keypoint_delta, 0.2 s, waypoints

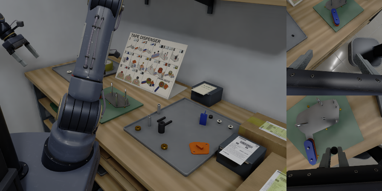R -201 473 979, 0 100 -1, 28 -1 -96, 17. L -549 382 1079, 57 82 -4, -7 0 -100, 110. Base. Camera 607, 0 47 88, 100 0 0

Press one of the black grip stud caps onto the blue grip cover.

R470500539503500494497500510 L501499499500501501499501501 B500500500
